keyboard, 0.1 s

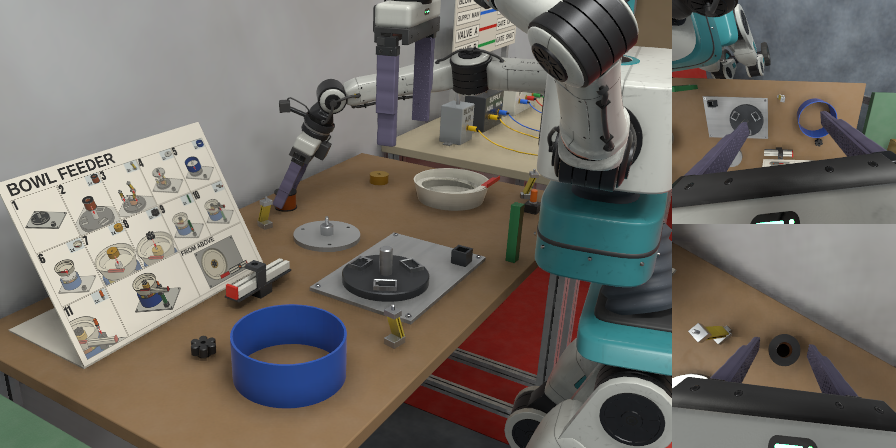R -115 607 1599, -41 91 9, 22 0 98, 85. L 96 275 1003, 0 100 0, -42 0 -91, 128. Base. Camera 640, 0 39 92, 100 0 0

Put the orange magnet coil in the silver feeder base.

-
